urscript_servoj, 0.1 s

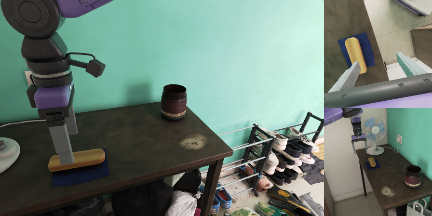R joints 56 110 -112 103 -74 66 -1, 808 -115 162, 0 -1 -100, -65 76 0, 90. Torso joints 365. Camera 496 119 443, 33 -81 -48, -92 -40 4
servoj([0.9791, 1.9280, -1.9517, 1.7952, -1.2830, 1.1433, -0.0203])
rq_move(46)
set_torso([0.365])

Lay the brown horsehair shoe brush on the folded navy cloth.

halt
